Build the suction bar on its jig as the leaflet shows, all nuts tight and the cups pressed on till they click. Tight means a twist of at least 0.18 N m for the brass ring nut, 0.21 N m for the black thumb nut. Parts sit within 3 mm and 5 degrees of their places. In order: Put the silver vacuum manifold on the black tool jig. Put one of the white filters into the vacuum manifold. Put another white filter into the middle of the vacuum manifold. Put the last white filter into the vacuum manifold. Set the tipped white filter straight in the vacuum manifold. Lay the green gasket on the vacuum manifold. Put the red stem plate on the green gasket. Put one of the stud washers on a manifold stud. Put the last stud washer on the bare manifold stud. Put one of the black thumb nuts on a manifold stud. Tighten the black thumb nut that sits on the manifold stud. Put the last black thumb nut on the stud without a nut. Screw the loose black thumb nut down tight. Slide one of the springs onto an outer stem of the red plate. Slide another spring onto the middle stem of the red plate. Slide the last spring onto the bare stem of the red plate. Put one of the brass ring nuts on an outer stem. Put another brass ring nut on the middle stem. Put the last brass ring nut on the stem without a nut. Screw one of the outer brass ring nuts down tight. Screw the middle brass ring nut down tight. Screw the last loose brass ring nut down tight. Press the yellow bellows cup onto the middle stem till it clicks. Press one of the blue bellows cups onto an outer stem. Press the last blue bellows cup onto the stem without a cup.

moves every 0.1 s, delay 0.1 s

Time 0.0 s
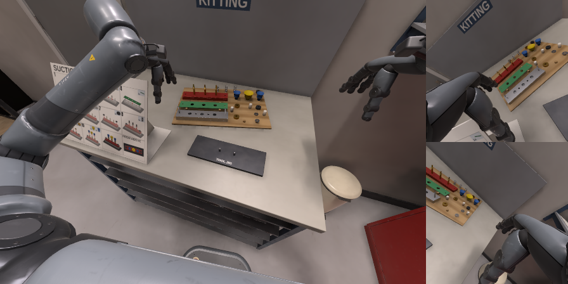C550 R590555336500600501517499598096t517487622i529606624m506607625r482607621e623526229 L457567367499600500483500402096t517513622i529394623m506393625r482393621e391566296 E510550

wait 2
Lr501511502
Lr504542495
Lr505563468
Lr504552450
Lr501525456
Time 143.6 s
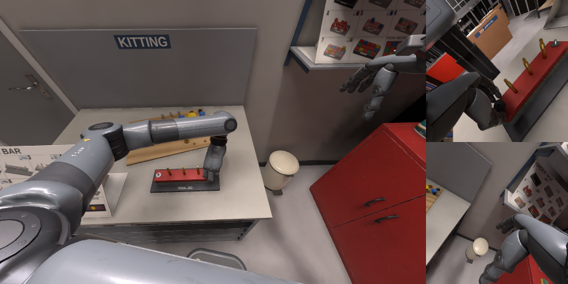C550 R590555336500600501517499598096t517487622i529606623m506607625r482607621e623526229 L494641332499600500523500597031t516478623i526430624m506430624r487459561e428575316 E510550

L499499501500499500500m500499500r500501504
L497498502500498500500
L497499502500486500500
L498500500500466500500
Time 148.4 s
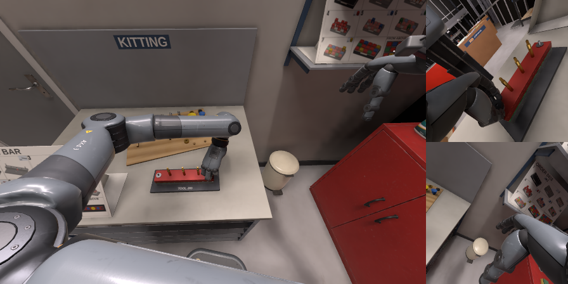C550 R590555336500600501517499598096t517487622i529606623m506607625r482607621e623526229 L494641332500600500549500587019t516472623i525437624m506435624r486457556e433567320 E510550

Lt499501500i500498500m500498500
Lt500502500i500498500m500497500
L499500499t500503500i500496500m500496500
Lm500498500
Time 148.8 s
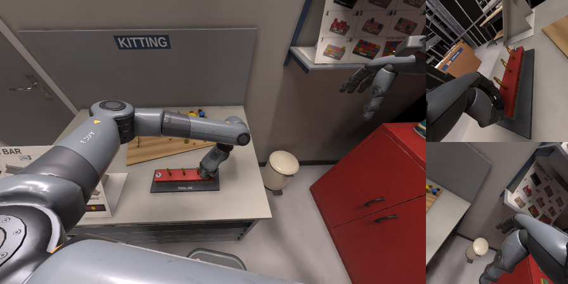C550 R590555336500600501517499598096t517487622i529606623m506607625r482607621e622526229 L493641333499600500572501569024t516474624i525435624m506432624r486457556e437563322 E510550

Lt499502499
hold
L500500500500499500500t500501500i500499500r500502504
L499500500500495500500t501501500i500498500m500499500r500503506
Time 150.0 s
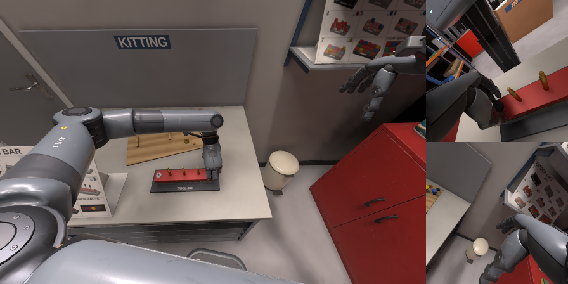C550 R590555336499600501517499598096t517487622i529606623m506607625r482607621e623526229 L493641332499600501468499595031t516478623i526430624m506429624r487460566e417563316 E510550

L500500499500446500500
L500500499500447500500
L501500499501452499500
L501500499501457499500
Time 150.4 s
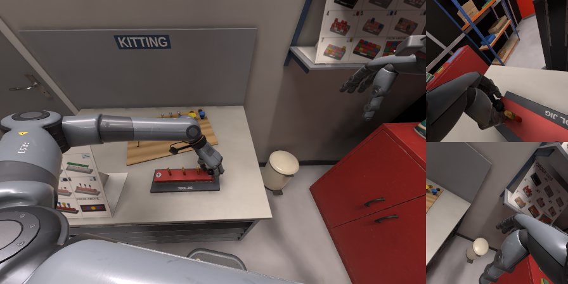C550 R590555336499600501517499598096t517487622i529606623m506607625r482607621e623526229 L493641332497600500410498543031t516478623i526430624m506429624r487460566e401559308 E510550

L501500499500460499500e479512477
L501500499500460499500e480533470
L500499500501460499500
L500499500502457499500
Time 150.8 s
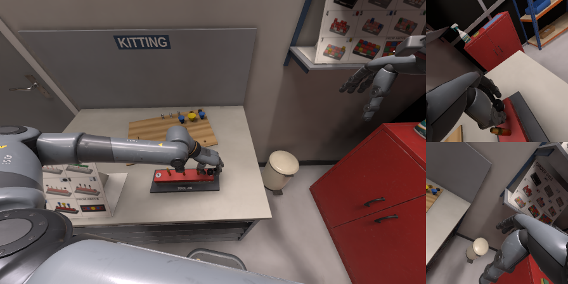C550 R590555336499600501517499598096t517487622i529606623m506607625r482607621e622526229 L493641332498600499402497482031t516477623i526430624m506429624r487460566e392564298 E510550

L501499501502452499500
L502500501502447499500
L502500502502445500500
L501499502501446500500
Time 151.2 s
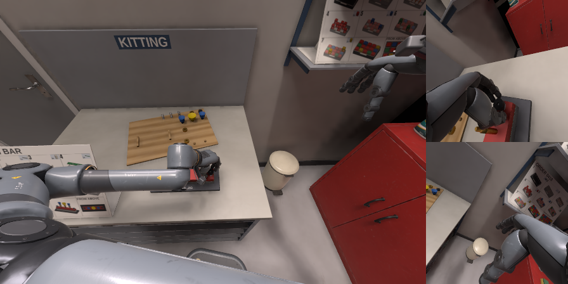C550 R590555336500600501517499598096t517487622i529606623m506607625r482607621e623526229 L494641332499600499436499423031t516477623i526430624m506429624r487460566e392583287 E510550

L500499501501446500500
L499500501501446501500t500496500i500504500m500504500e551541497
L500500501501446501500
L501499501501459502500t500496500m500504500
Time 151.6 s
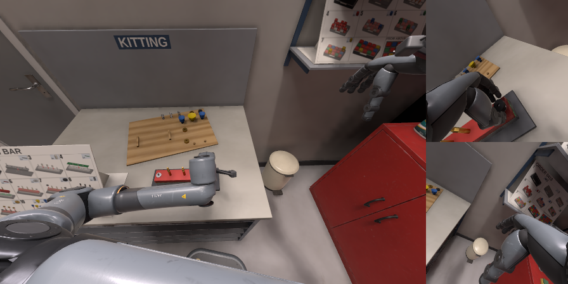C550 R590555336500600501517499598096t517487622i529606623m506607625r482607621e623526229 L494641332500600499512499401030t517477623i526430624m506430624r487460566e410603284 E510550

Lt501501500i500504500m500504500
L500499500500510501500t501495499i500501500m500501500
L499500500500535500500t502482495i500506498m500506497r500500498e461478506
L499500499500550500500t504468488i499513495m500513494r500500497
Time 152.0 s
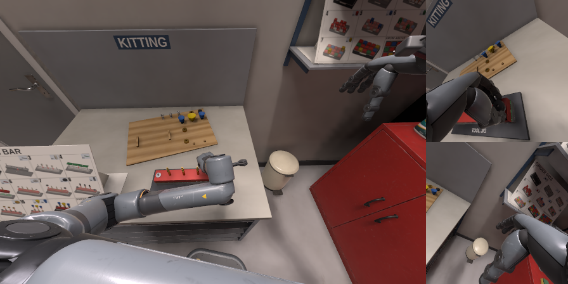C550 R590555336499600501517499598096t517487622i529606623m506607625r482607621e622526229 L494641332499600500539500408024t516476623i525435624m506435624r487460566e418609283 E510550

L498499499500555500500t504463484i499516494m500516493
L499498500500555499500r500500497e451453504
L499498500500555499500t503467486i499516495r500500497
L499499500500556499500t502469487i499515495m500514494
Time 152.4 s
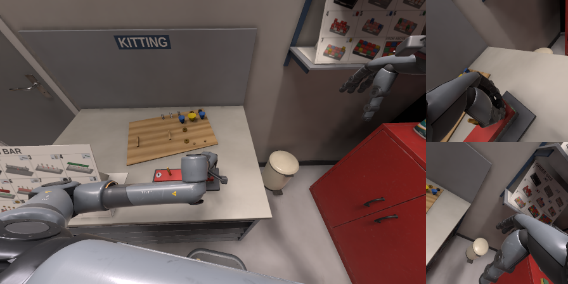C550 R590555336499600501517499598096t517487622i529606623m506607625r482607621e623526230 L494641332499600500464499407017t518470622i525436623m506436623r487460563e398593286 E510550

L499499499500556500500t502473490i499513496m500513495r500500497
L499499499499552500500t501477492i499511497m500510496
L499499499499546499500t501481494i499509498m500509497r500499497
L499499499499541499500t501485495i500507498m500507497
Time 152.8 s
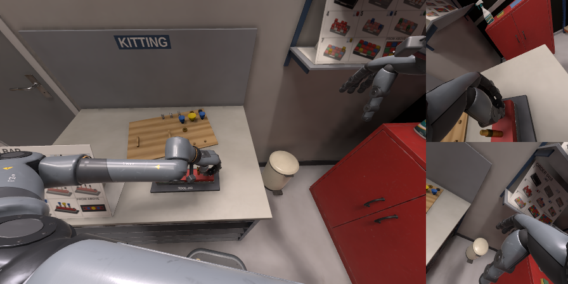C550 R590555336500600501517499598096t517487622i529606623m506607625r482607621e623526229 L494641332498600500407498462017t517470623i525436624m506436624r487460560e390571293 E510550

L499500499499541500500t500487496m500506498r500499498
L499500499499542500500t500489497i500506498r500499499
L499499499499544500500t501487496i499507498m500508497r500499499
L499499499499549500500t502484496i499508498m500509497r500499499
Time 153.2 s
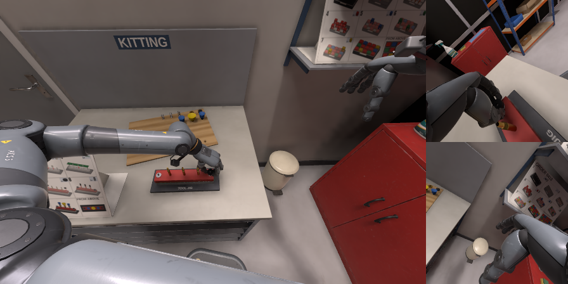C550 R590555336500600501517499598096t517487622i529606623m506607625r482607621e622526229 L493641332499600501403499523018t516471623i525436624m506435624r487459557e396561304 E510550

L499499499499553500500t502482494m500510496r500499499
L499499499499554500500i499509497e540507523
L499499499500554500500i499508497
L500499499500555500500t502483495
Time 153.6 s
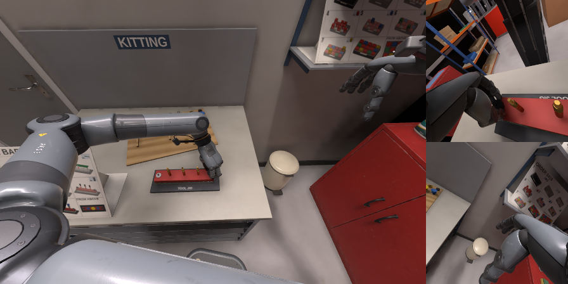C550 R590555336500600501517499598096t517487622i529606623m506607625r482607621e623526229 L493641332500600500446500584018t516471623i525437624m506435624r486457556e411564313 E510550

L500499499500555501500t503482495e542500515
L499499499501554501500t503481494
L499499500501554500500t501487497i500504499m500505498e534494510
L500499500500555500500t500497499i500501500m500501500e531487509
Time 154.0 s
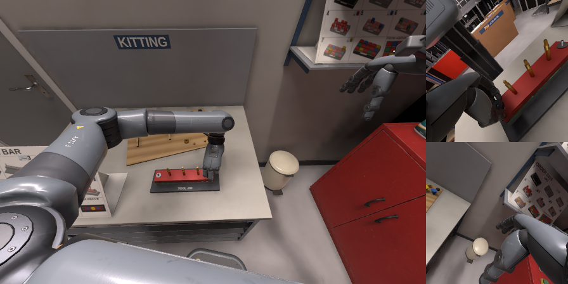C550 R590555336500600501517499598096t517487622i529606623m506607625r482607621e622526229 L493641332500600500525500597018t517472623i525437623m506437624r486457556e428565319 E510550

L500499499501548501500t499500500i500499500m500499500e526482508
L499500499501527501500t499501500i500499500m500498500
Lt499501500i500498500m500497500
Lt499501500i500497500m500497500
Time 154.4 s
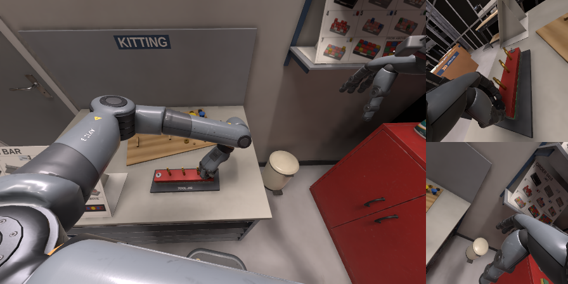C550 R590555336500600501517499598096t517487622i529606623m506607625r482607621e622526229 L493641333499600500578501562023t517475624i525436624m506435624r486457556e438560323 E510550

Lt499502499m500497500
Lt499502499
hold
hold
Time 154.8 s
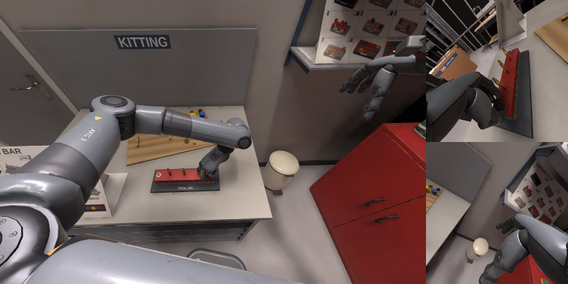C550 R590555336500600501517499598096t517487622i529606623m506607625r482607621e623526229 L493641333499600500578501562027t516477623i525433624m506432624r486457556e438560323 E510550

L500500500500498500500i500498500m500499500r500502504
L500500501500490500500t501500501i500497501m500498501r500503506
L499500500500471500500r500502508
L499500500501454500500e481503497
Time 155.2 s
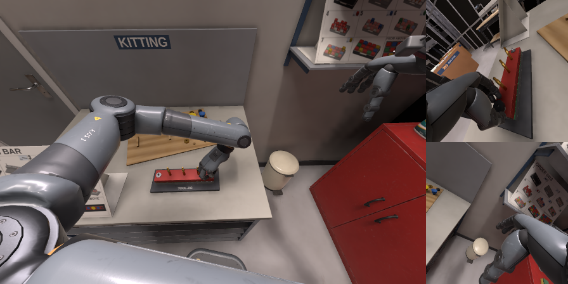C550 R590555336500600501517499598096t517487622i529606623m506607625r482607621e622526229 L493641333499600500570500571030t516477623i526431624m506430624r487460561e436561322 E510550

L499500500501447500500i500499500m500499500r500500504
L499499499500446500500
L499499499500445499500r500500502e461500489
L499499499500446499500
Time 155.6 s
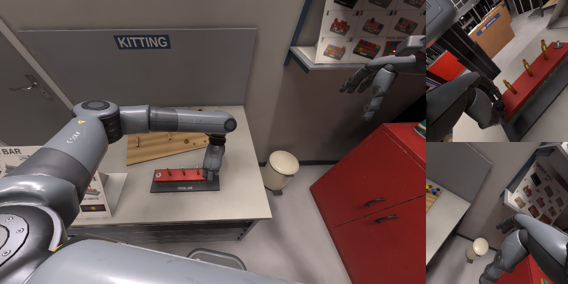C550 R590555336499600501517499598096t517487622i529606623m506607625r482607621e622526229 L493641332498600501509499600031t517477624i526429625m506429625r487460566e427562320 E510550

L500499499500445499500e457494483
L500500499500446500500
L500500499500446500500
L500500499500447499500e464487478
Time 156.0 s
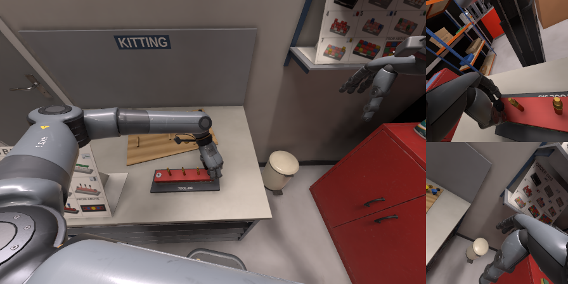C550 R590555336499600501517499598096t517487622i529606623m506607625r482607621e623526229 L493641332498600501434498575031t517477624i526429625m506429625r487460567e409560313 E510550

L500500500501454499500
L500500500501460499500
L502499499501462499500e480506481
L502499498500463499500e480526475
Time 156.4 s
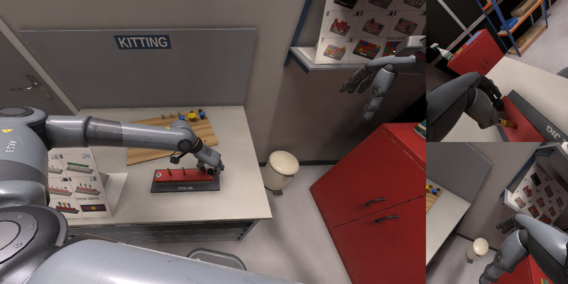C550 R590555336500600501517499598096t517487622i529606623m506607625r482607621e623526229 L493641333498600500401498514031t516477624i526429625m506429625r487460567e397555306 E510550

L501500498501463499500e482538471
L500500500501459499500
L500499501501452499500
L501499501502447500500
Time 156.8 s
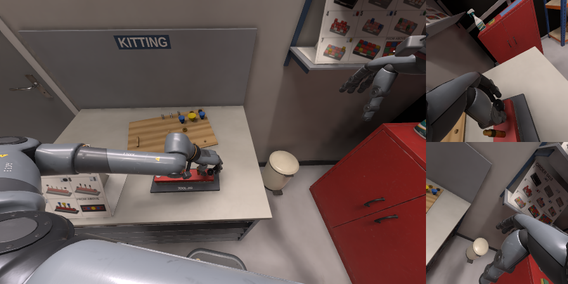C550 R590555336500600501517499598096t517487622i529606623m506607625r482607621e623526229 L494641332498600499409498458031t517477624i526429625m506429625r487460567e391568295 E510550

L501499502502445500500
L501499502502445500500
L500500502501445501500e541548496
L500500501501445501500t500495500i500505500m500505500
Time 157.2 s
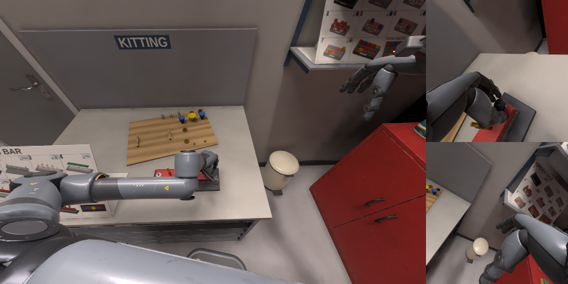C550 R590555336500600501517499598096t517487622i529606623m506607625r482607621e623526229 L494641332500600499467499406031t517477624i526429625m506429625r487460567e397590287 E510550

L500499501501445501500
L501499500501457501500t500498500i500505500m500505500e546528498
Lt501495499i500501499m500501499
L500499501501506501500t502485496i500505498m500505498r500500498
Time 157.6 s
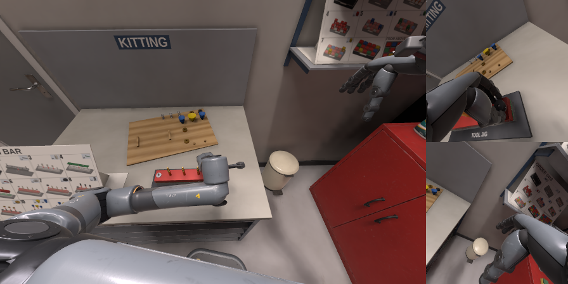C550 R590555336500600501517499598096t517487622i529606623m506607625r482607621e622526230 L494641332500600500540500409025t515476624i525434625m506434625r487460567e417606286 E510550

L499500501500532501500t503474492i499510497m500510496r500500497
L499499500500549500500t505465486i499515495m500514494r500500497e451466505
L499499500500555500500r500500497
L499499500500555500500i499515495m500513495r500500497e454453504
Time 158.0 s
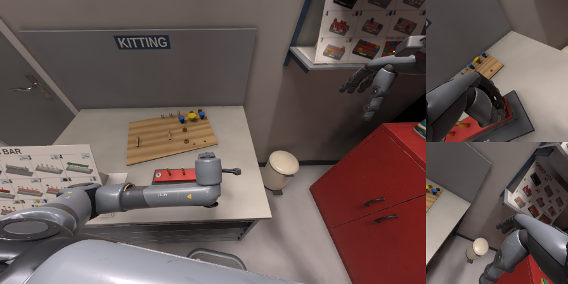C550 R590555336499600501517499598096t517487622i529606623m506607625r482607621e622526230 L494641332499600500504500400018t516472623i525436624m506437623r487460564e407599287 E510550

L500499500500555500500t503470488m500512495r500500497
L500499499500555499500t503474490i499513496m500510496r500500497
L500499498499554499500t502477492i499511497m500508497r500500497e483446517
L499499498499551499500t502482495i499508498m500507498
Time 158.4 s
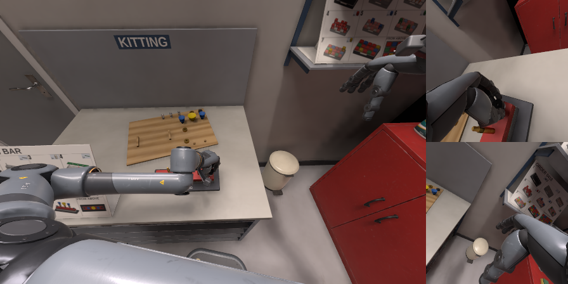C550 R590555336500600501517499598096t517487622i529606623m506607625r482607621e623526229 L494641332498600500430499429018t516471623i525436624m506437623r487460561e392579290 E510550

L499499499499546499500t502484496m500507498r500499498
L499500499499541500500t502486496m500507498
L499500499500539500500t502487497i499507498m500506498r500499499
L499500499499539500500t502488497m500505498r500499499
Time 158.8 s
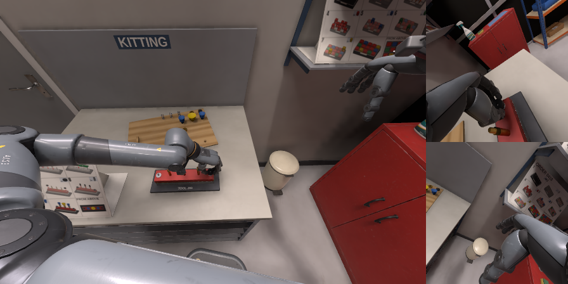C550 R590555336500600501517499598096t517487622i529606623m506607625r482607621e623526229 L493641332499600500400499491019t516471623i525435624m506436624r487459558e393560300 E510550

L499499499499539500500r500499499
L499499498499544500500t501487496m500506498r500499499
L499499498499551500500t501486496
L500499499499554500500i499508498
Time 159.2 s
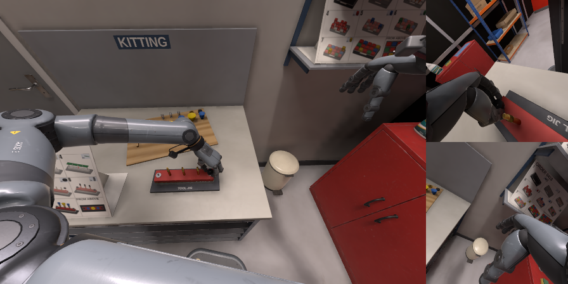C550 R590555336500600501517499598096t517487622i529606623m506607625r482607621e622526229 L493641332499600501413499549019t516472623i525435624m506435624r487458557e402558309 E510550

L500499499499555500500t503484495m500507497e542508521
L499499499500555500500
L499500499500554501500e543501516
L499500499501554501500m500506498
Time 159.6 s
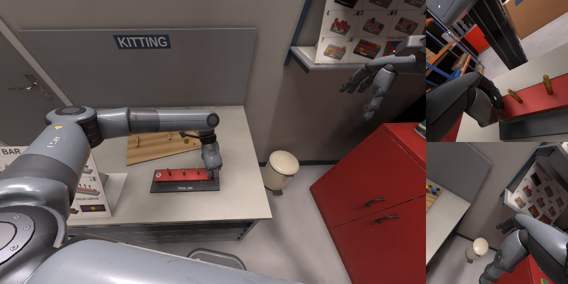C550 R590555336500600501517499598096t517487622i529606623m506607625r482607621e622526229 L493641332500600500486500599019t516472623i525436624m506436624r486458556e424563319 E510550

L499499499501555501500t502485496i500506498m500505498
L499500500501555501500t501493498i500503499m500502499e530495507
L499500500501553500500t499500500i500499500m500499500e524489506
L499499500500538500500t500501500i500499500m500498500
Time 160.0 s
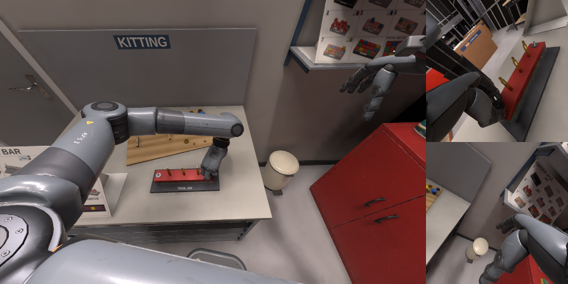C550 R590555336500600501517499598096t517487622i529606623m506607625r482607621e622526229 L493641332500600500555500583020t516473623i525436624m506437624r486458556e434562322 E510550

Lt500501500i500498500m500498500e507493502
Lt500501500i500498500m500497500
L499501500t500503500i500496500m500496500
hold
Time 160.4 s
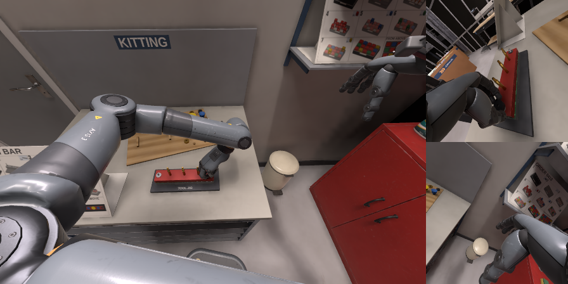C550 R590555336500600501517499598096t517487622i529606623m506607625r482607621e622526229 L493641333499600499579501561025t516476624i525434624m506434624r486458556e439559323 E510550

Lt500503499
Lt500501499m500499500r500501502
L500500500501499500500t501500500i500499501m500498501r500501505
L500500500501497500500t500499501i500498501r500502506
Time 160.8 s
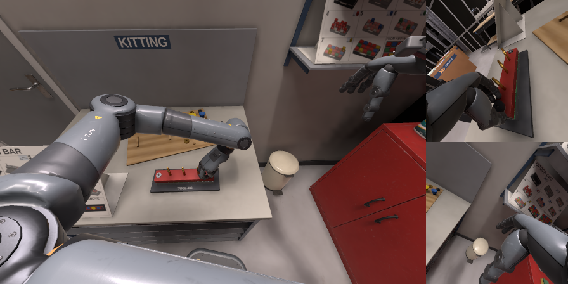C550 R590555336500600501517499598096t517487622i529606623m506607625r482607621e622526229 L493641333499600500579501561031t516478623i526431624m506431624r487458557e438559323 E510550

L499500500500481500500r500502506
L499500500500461500500i500499500r500501505
L499500500500449500500r500500504e477504496
L499500499500446500500
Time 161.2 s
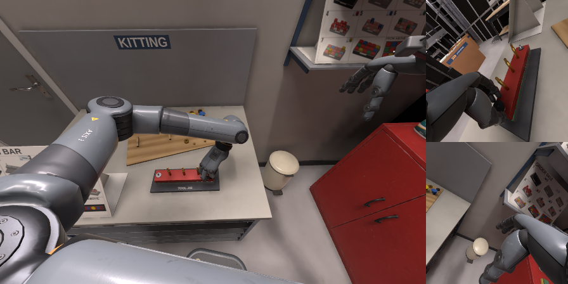C550 R590555336499600501517499598096t517487622i529606623m506607625r482607621e622526229 L493641333499600501558500581031t516478624i526429625m506429625r487460564e435561322 E510550

L499499499500445500500
L500499499500445500500e461499488
L500499499500446499500
L500499499500446499500e457492482
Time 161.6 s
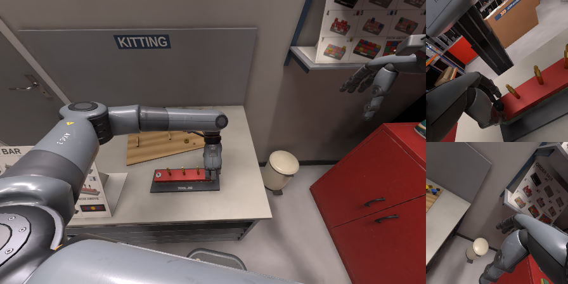C550 R590555336499600501517499598096t517487622i529606623m506607625r482607621e623526229 L493641332498600501480499598031t516477624i526429625m506429625r487460566e421561318 E510550

L500500499500445499500
L500500500500445500500
L500500499500451500500e468486480
L501500499501458499500
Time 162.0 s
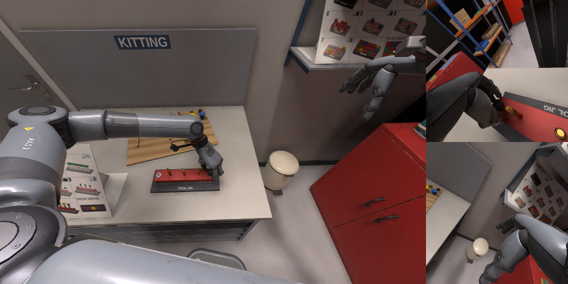C550 R590555336499600501517499598096t517487622i529606623m506607625r482607621e623526229 L493641332498600500410498544031t516477624i526429625m506429625r487460566e401556308 E510550

L501500500501462499500
L501500499501463499500e479512479
L502499498501464499500t501500500e479532473
L501499499501464499500
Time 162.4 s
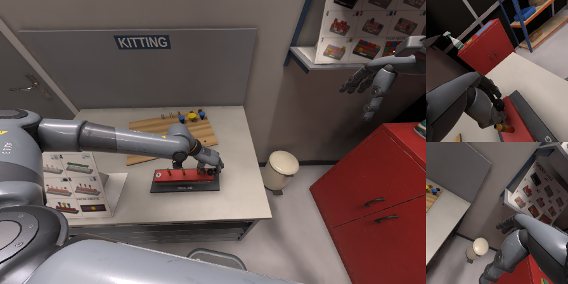C550 R590555336499600501517499598096t517487622i529606623m506607625r482607621e622526229 L493641332498600500400498495031t516477624i526429625m506429625r487460566e394556303 E510550

L500500500501458499500e491544472
L501500501502452499500
L501499502502448500500
L501499502502446500500
